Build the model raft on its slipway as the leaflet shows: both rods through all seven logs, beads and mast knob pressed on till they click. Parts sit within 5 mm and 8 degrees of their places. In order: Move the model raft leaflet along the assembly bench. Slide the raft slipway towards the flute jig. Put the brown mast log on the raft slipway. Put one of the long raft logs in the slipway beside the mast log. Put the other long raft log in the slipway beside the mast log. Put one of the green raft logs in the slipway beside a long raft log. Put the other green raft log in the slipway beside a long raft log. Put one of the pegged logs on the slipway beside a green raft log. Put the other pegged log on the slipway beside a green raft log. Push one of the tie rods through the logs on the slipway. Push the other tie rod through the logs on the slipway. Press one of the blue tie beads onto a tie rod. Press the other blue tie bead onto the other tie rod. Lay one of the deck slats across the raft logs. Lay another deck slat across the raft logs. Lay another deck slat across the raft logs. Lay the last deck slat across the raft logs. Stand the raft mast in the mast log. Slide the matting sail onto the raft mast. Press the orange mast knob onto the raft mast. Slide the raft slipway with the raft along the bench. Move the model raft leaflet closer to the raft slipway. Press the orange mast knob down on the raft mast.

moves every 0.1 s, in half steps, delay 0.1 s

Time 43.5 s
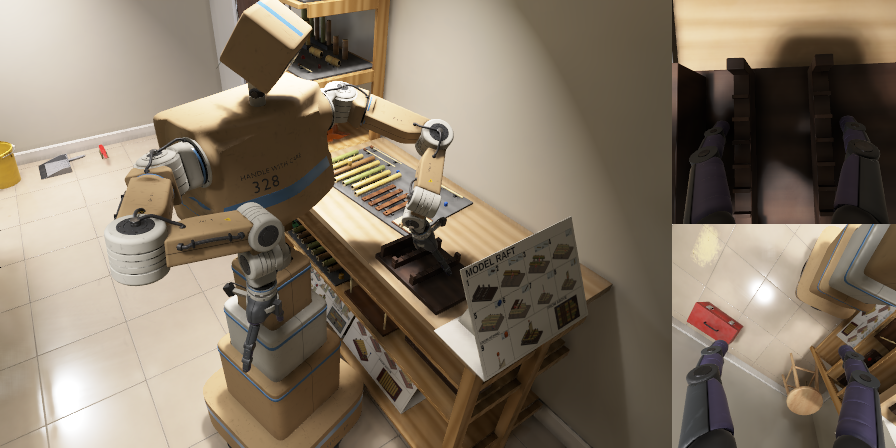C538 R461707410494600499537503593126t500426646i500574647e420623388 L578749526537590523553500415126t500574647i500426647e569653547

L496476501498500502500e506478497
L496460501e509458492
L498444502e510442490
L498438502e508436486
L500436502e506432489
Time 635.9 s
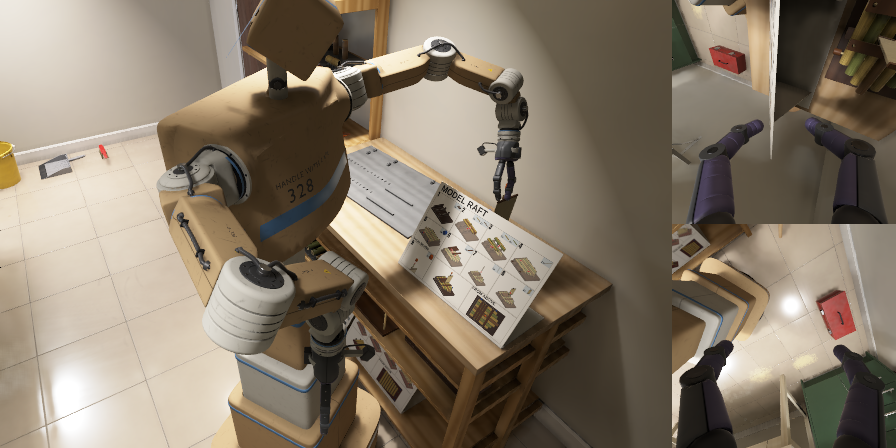C538 R494707376496600495502495400119t500432646i500567647e472607344 L617681519501587450562538568048t500533646i500468646e564604572

L496488540514460485500
L496490538514460485500
L496490538514460483500
L496490538514460483500
L496490538514460485500
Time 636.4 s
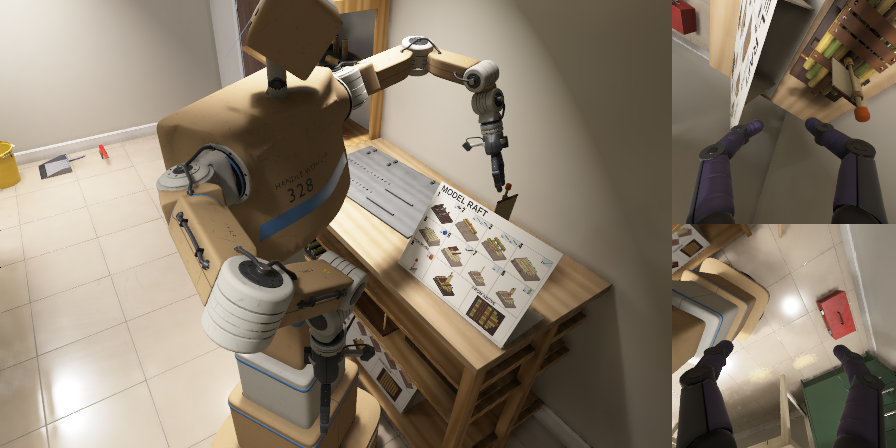C538 R494707376496600495502495400119t500432646i500567647e472607344 L618679530529590467537521591048t500533646i500468646e554607585

L498490538514460485500
L498492538514460485500
L498492538514460485500
L498492536516462486500
L500494536516462486500
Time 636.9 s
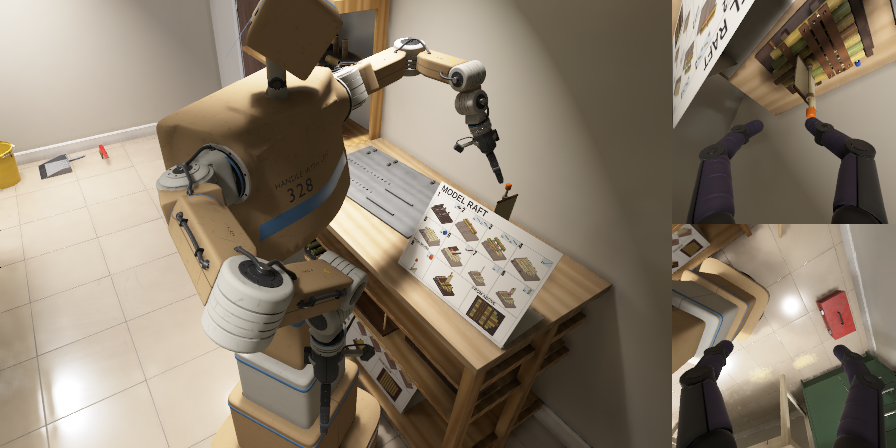C538 R494707376496600495502495400119t500432646i500567647e472607344 L619677541549587493503507600048t500533646i500468646e551608588

L510500535514464485500
L522510535511468487500
L529518525507482493500
L529520513502494498500
L517510506
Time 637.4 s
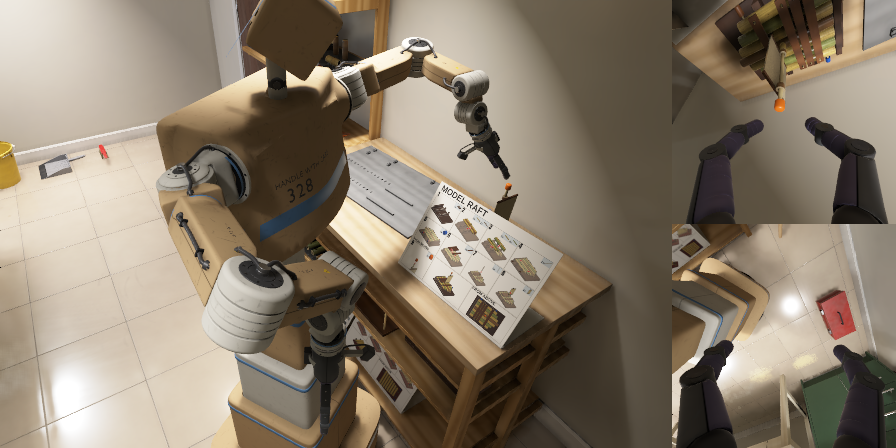C538 R494707376496600495502495400119t500432646i500567647e472607344 L625681549556582511481500598048t500533646i500468646e556607583

hold
hold
hold
L504512500
L512526501
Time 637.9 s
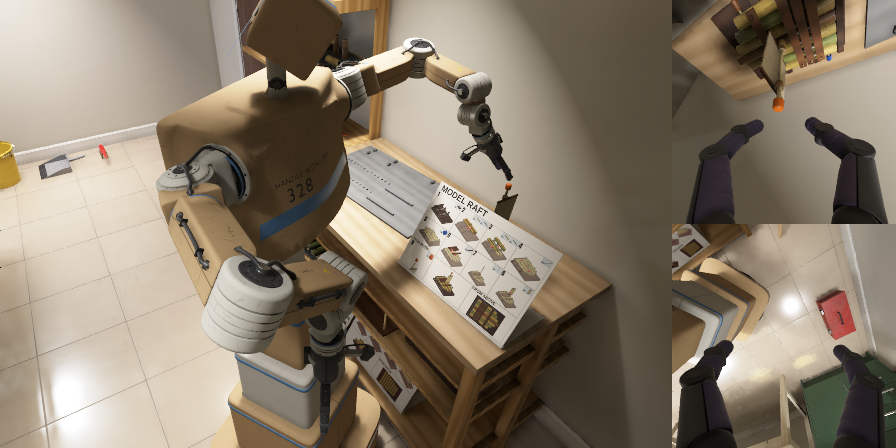C538 R494707376496600495502495400119t500432646i500567647e472607344 L627683549556582511481500598048t500533646i500468646e556608583

L514530501500500498500
L512528503
L508522503500502498500
L504516500
L504514500
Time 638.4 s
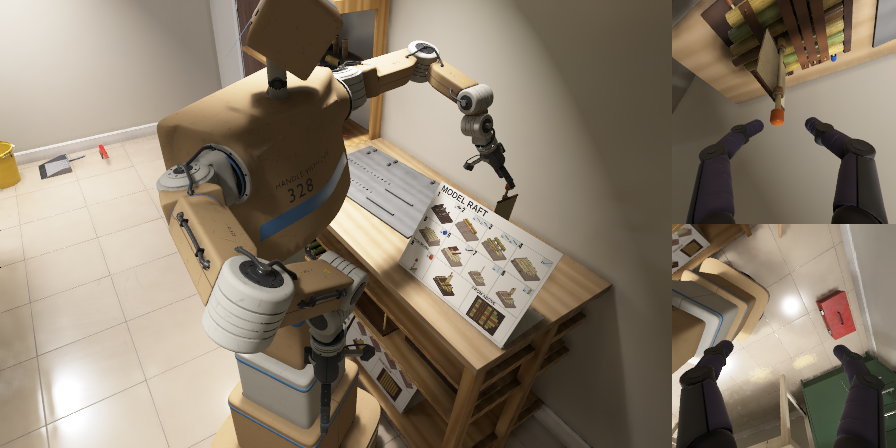C538 R494707376496600495502495400119t500432646i500567647e472607344 L631690550557582511482500598048t500533646i500468646e558610581

L502514500
L500508500
hold
hold
hold
Lt500495500i500505500
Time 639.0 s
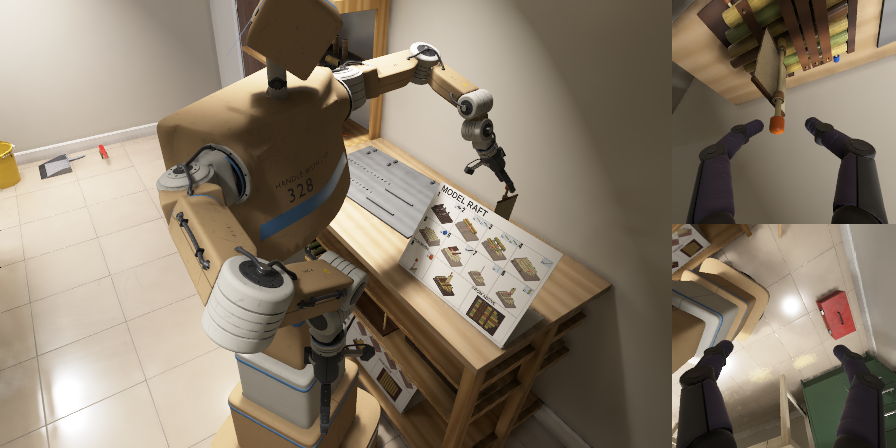C538 R494707376496600495502495400119t500432646i500567647e472607344 L631693550557582510482500598048t500533646i500468646e559610580

hold
Lt500495500
Lt500495500i500505500
Lt500495500i500505500
Lt500495500
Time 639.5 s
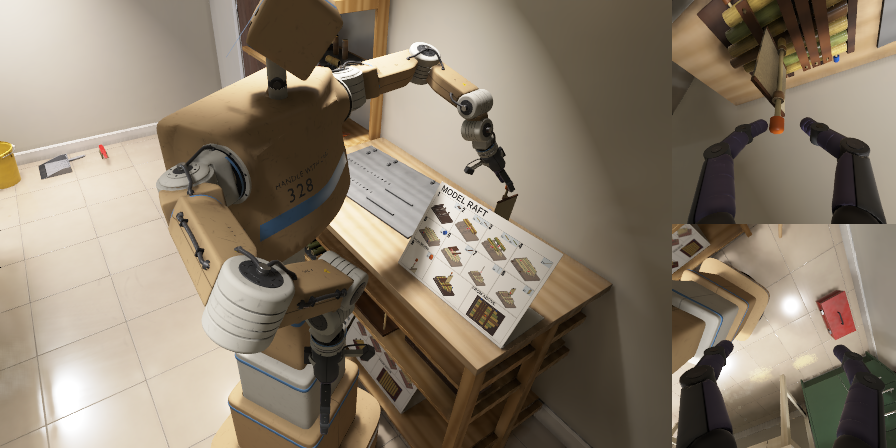C538 R494707376496600495502495400119t500432646i500567647e472607344 L631693550557582510482500598036t500526646i500474646e559610580

Lt500495500i500505500
Lt500495500i500505500
Lt500495500
Lt500495500i500505500
Lt500495500i500505500
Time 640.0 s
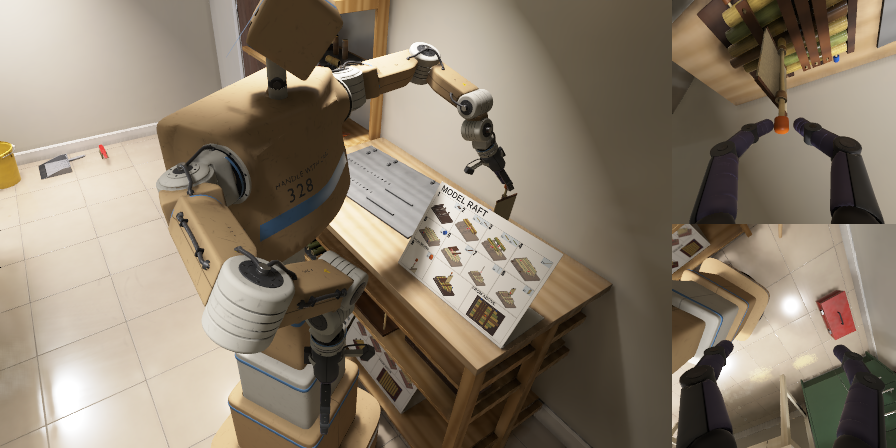C538 R494707376496600495502495400119t500432646i500567647e472607344 L631693550557582510482500598021t500519646i500481646e559610580

Lt500495500
Lt500495500i500505500
Lt500498499i500503499
Lt500497498i500506497
hold
Lt500495499i500508498
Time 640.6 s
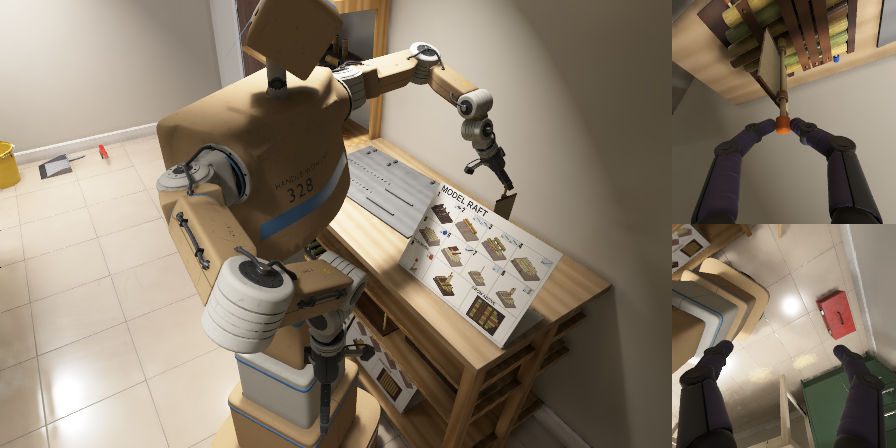C538 R494707376496600495502495400119t500432646i500567647e472607344 L631693550557582510482500598014t500515646i500484647e559610580

Lt500495499i500507499
hold
Lt500495498i500507498
hold
Li500508497
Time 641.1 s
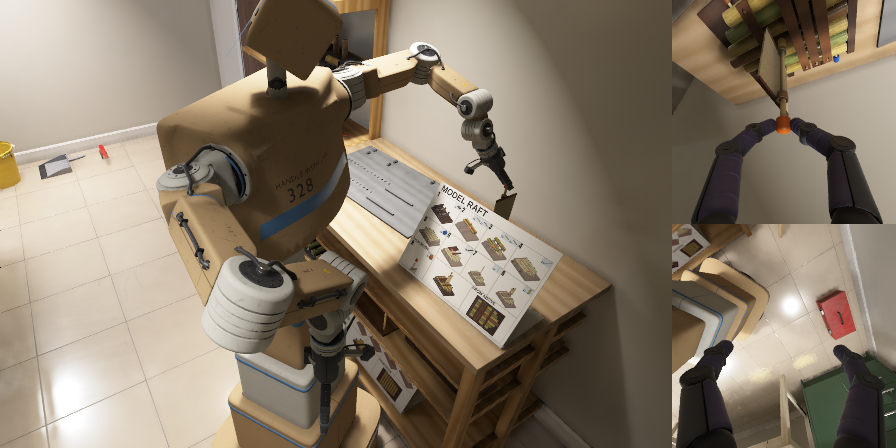C538 R494707376496600495502495400119t500432646i500567647e472607344 L631693550557582510482500598013t500514646i500484647e559610580

hold
hold
Lt500497499i500504499
Lt500499500i500500501
Lt500502500i500497500
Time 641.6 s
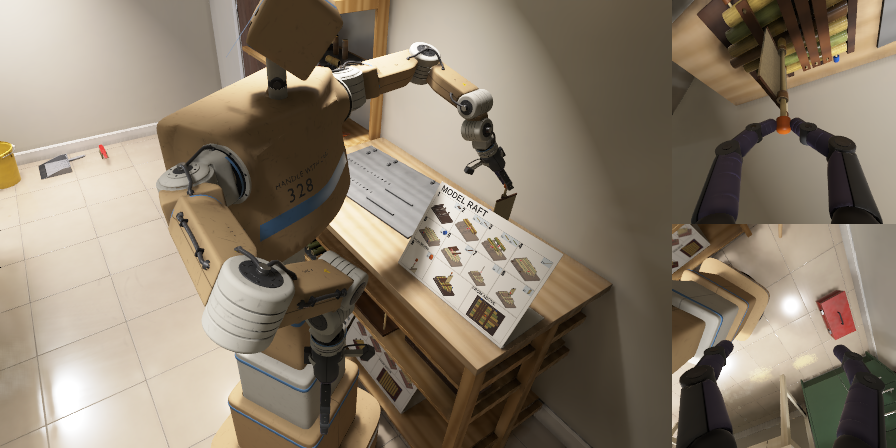C538 R494707376496600495502495400119t500432646i500567647e472607344 L631693550557582510482500598014t500515646i500484647e559610580

Lt500504500i500496500
Lt500511499i500490499
Lt500516499i500486499
Lt500512500i500489500
Li500494500
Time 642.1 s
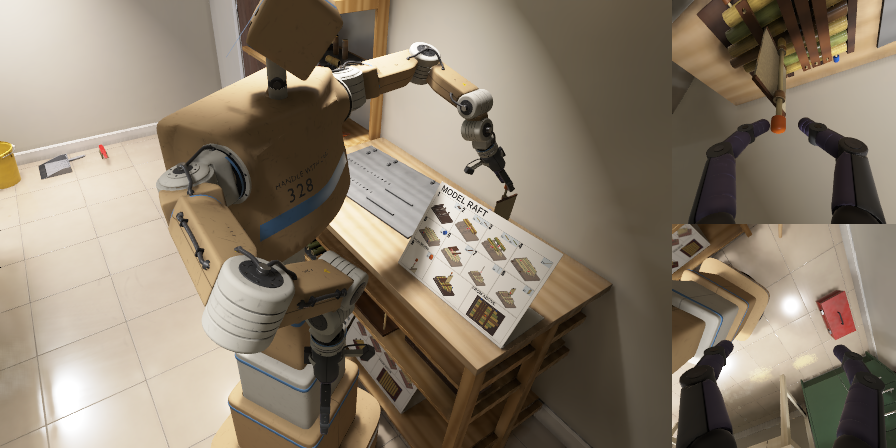C538 R494707376496600495502495400119t500432646i500567647e472607344 L631693550557582510482500598042t500530646i500471647e559610580

hold
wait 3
L494490499
L488478497
L480466496
L476456495
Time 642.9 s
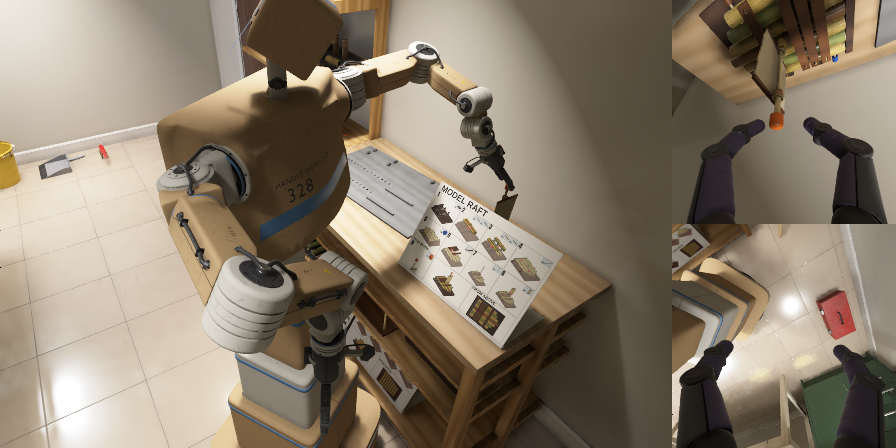C538 R494707376496600495502495400119t500432646i500567647e472607344 L630689550557582510482500598045t500531646i500470647e557610582

L476452495
L479454494
L483464494
L490482499
hold
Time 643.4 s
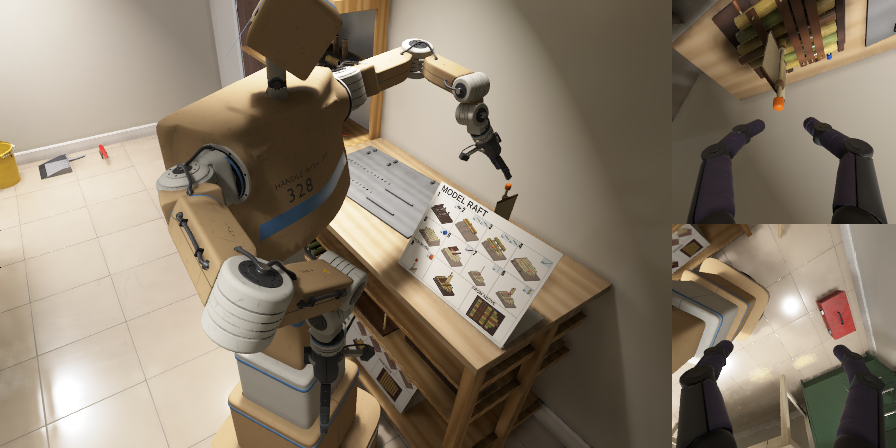C538 R494707376496600495502495400119t500432646i500567647e472607344 L625680549557582510482500598045t500531646i500470647e555608584

L496496500
L496496498
hold
hold
L508514497t500494500i500506500
L519532494t500496499i500505499e522498478
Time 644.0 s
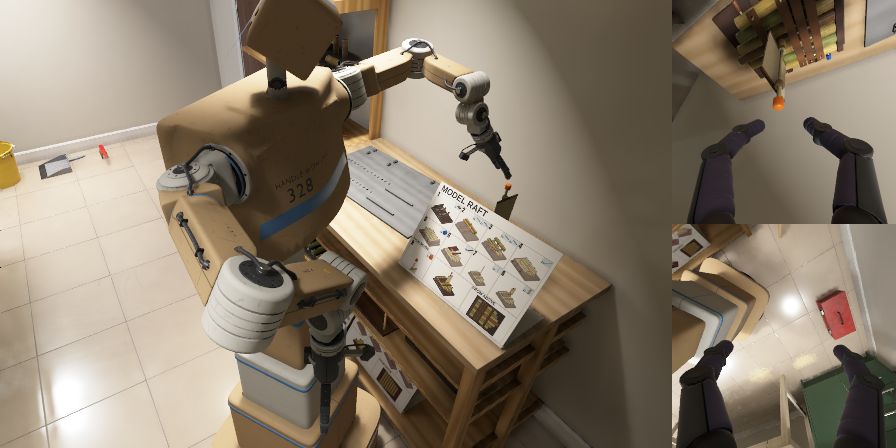C538 R494707376496600495502495400119t500432646i500567647e472607344 L625680549557582510482500598045t500531646i500470647e555608584

L521536492t500486496i500520494
L517530494500500500500t500495500i500505500
L510526497i500502501
L506518501500500500500i500498502
L502514502t500488496i500518494
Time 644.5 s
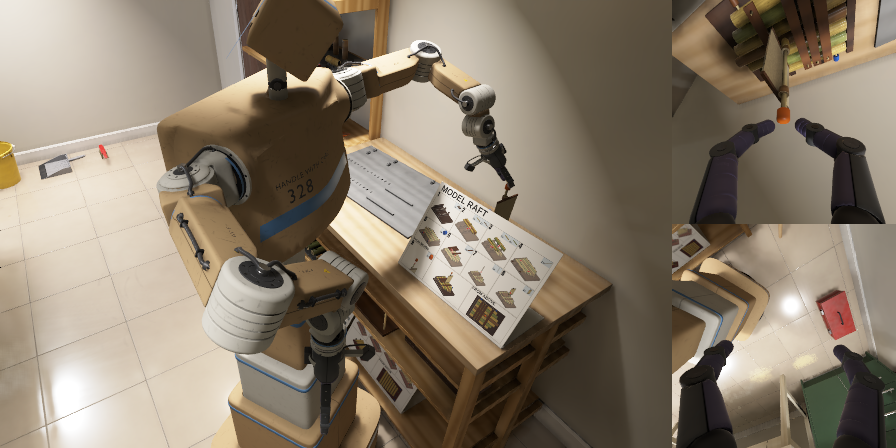C538 R494707376496600495502495400119t500432646i500567647e472607344 L631690548556582511482499598026t500522646i500480646e560609579

L500512502t500499500i500501500
L498506504t500490497i500513496
L497500506t500505502i500491503
L495498508
L495496510
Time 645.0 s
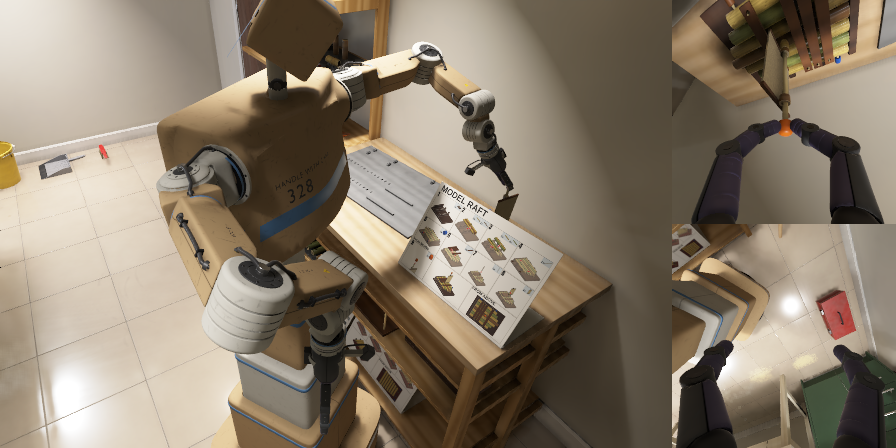C538 R494707376496600495502495400119t500432646i500567647e472607344 L631693549556582511482499598008t500515644i500489644e560610579

L495496508
L495496506
L495496506
hold
L496496504
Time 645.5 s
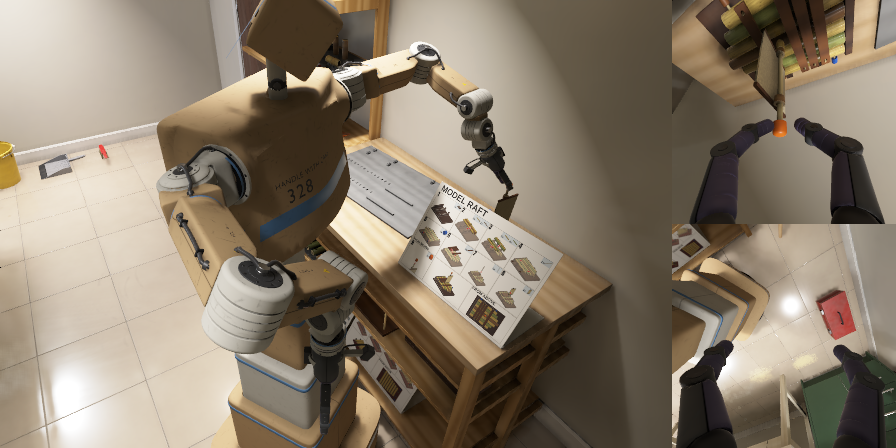C538 R494707376496600495502495400119t500432646i500567647e472607344 L631693551556582511482499598023t500520646i500481646e559610580

L496496504
hold
hold
hold
L498496498t500508500i500491500
L498496496
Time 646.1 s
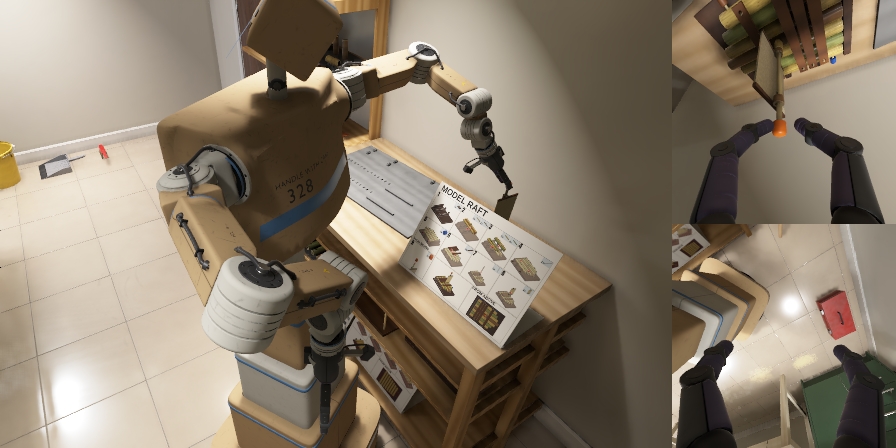C538 R494707376496600495502495400119t500432646i500567647e472607344 L631693552556582511482500598023t500520646i500481646e558610581

L496496496i500493500
L496494496
L494492495
L492488495
L490480495
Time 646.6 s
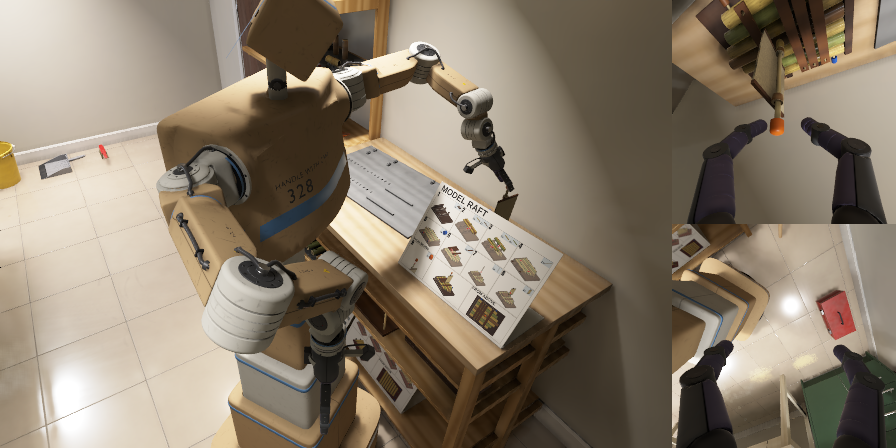C538 R494707376496600495502495400119t500432646i500567647e472607344 L631693551556582511482499598039t500528646i500472646e559610581

L486472497
L482464496
L478458496
L476458495
L481460494
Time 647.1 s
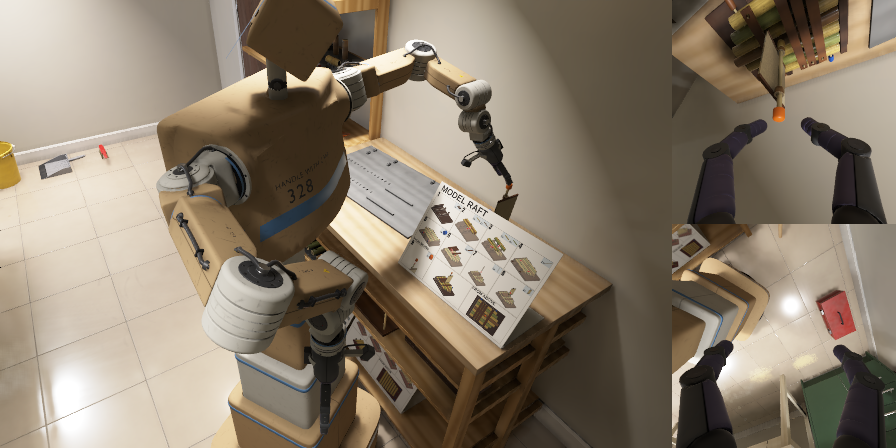C538 R494707376496600495502495400119t500432646i500567647e472607344 L627685550556582511482500598039t500528646i500472646e556609583

L486474497
hold
hold
hold
L484478496
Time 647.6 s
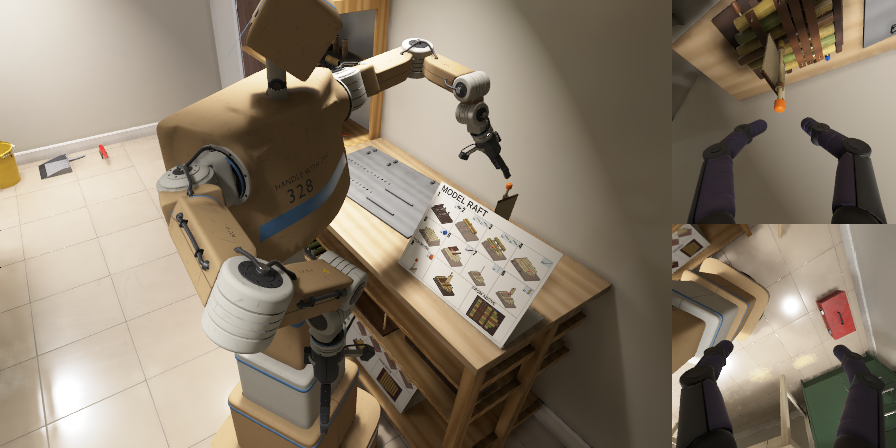C538 R494707376496600495502495400119t500432646i500567647e472607344 L625680549556582511482500598039t500528646i500472646e555608584

L471460491502502502500
L458452479503512508500
L449452468506524515500
L448460462510530519500e509468487
L448470456510534523500e512454481
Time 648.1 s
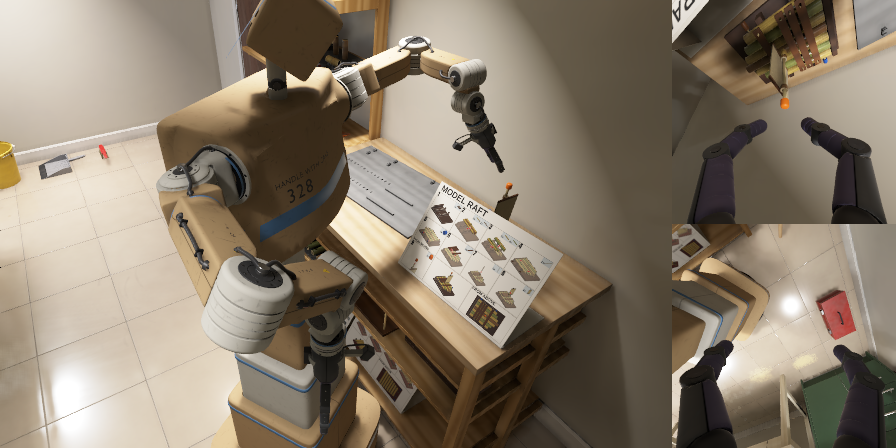C538 R494707376496600495502495400119t500432646i500567647e472607344 L616671544551586507494496600039t500528646i500472646e555604584

L445480452509536525500e515452475
L439486449511538525500e517456470
L435492447512536523500e520458466
L432496442509536525500e521452458
L428498438509536525500e523452452
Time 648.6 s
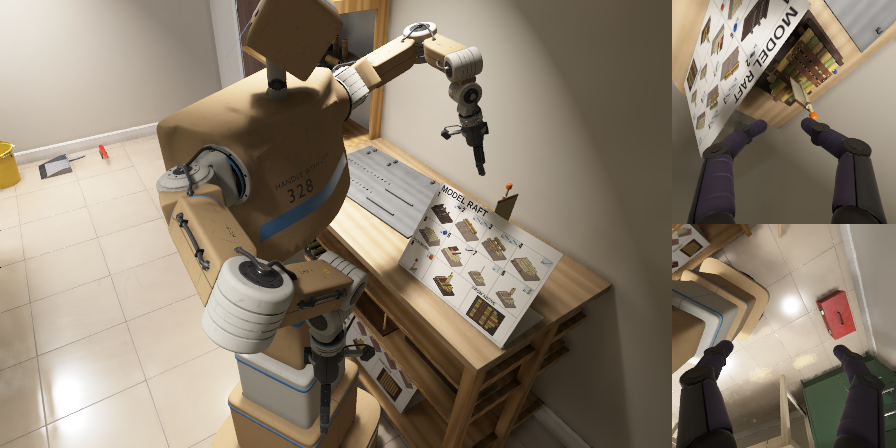C538 R494707376496600495502495400119t500432646i500567647e472607344 L600668531534594502528488595039t500528646i500472646e559592576

L426500438509538525500e524458444
L428502438509538525500
L426504436509538527500
L426508436509536525500
L422514435508534523500
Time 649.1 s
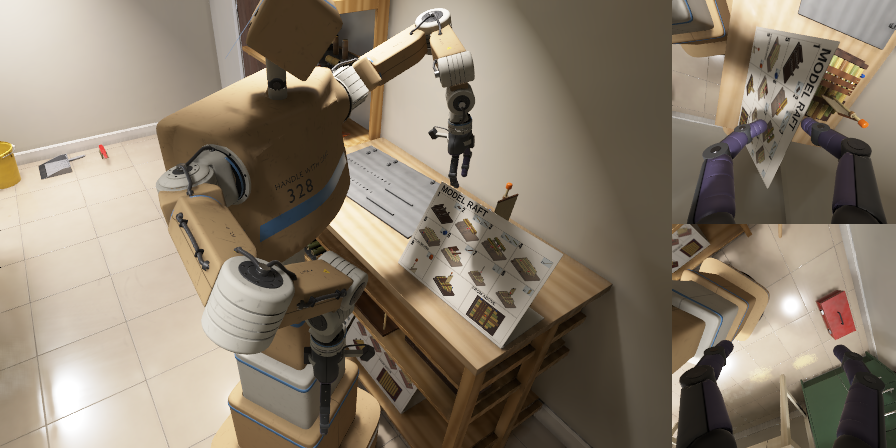C538 R494707376496600495502495400119t500432646i500567647e472607344 L581669515514599503560489579039t500528646i500472646e565583560

L420534439506528521500
L424556443504520515500
L432568455501512508500e529524419
L445568466e525536434
L458554477e521542454
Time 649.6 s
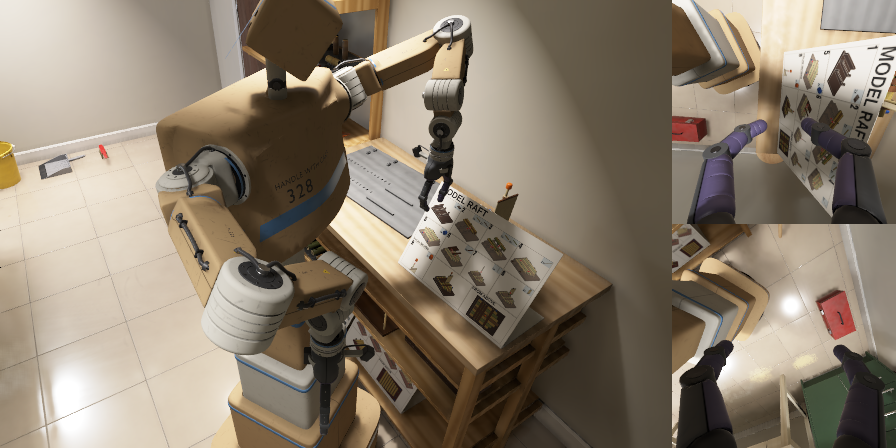C538 R494707376496600495502495400119t500432646i500567647e472607344 L564680502503600507575493566039t500528646i500472646e571585543

L469536487e513536469
L483518494
hold
hold
L498498502
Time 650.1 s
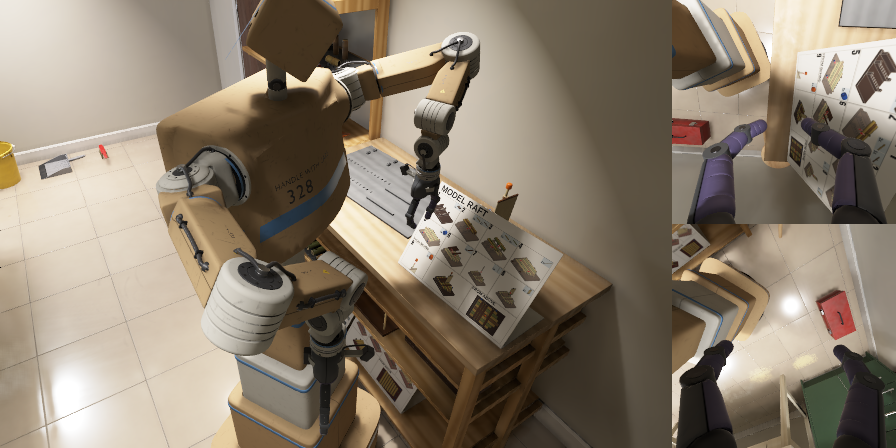C538 R494707376496600495502495400119t500432646i500567647e472607344 L557690498502600507575494566039t500528646i500472646e574592535

hold
hold
L498498504
L500500504
hold
hold
